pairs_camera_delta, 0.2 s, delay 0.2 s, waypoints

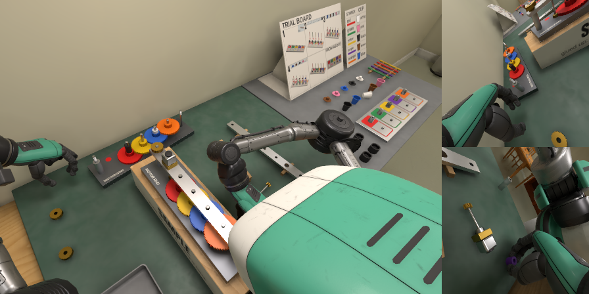R 69 201 635, -19 82 54, 92 34 -20, 10, tips 15 34 124, 24 60 126, 6 57 125, -10 40 62, -21 39 56. L -406 73 627, -8 66 75, -60 57 -57, 33, tips 15 -22 125, 24 -70 125, 7 -71 126, -10 -40 66, -21 -39 59. Base. Camera 621, 8 -66 -75

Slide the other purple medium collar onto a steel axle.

R: position x=+0 y=-5 z=-3 rotation rx=+0.0 ry=+0.0 rz=+0.3 grip=-10 thumb thumb_x=+1 thumb_y=+6 thumb_z=-1 index index_x=-1 index_y=-4 index_z=-1 middle middle_x=+0 middle_y=-2 middle_z=-1 ring ring_x=+0 ring_y=+1 ring_z=-4 little little_x=+0 little_y=+1 little_z=-3 | L: position x=+0 y=+0 z=+0 grip=+1 thumb thumb_x=+0 thumb_y=+0 thumb_z=+0 middle middle_x=+0 middle_y=+0 middle_z=+0 ring ring_x=+0 ring_y=-1 ring_z=+0 little little_x=+0 little_y=+0 little_z=+0 | base forward=+0 left=+0 turn_left=+0.0
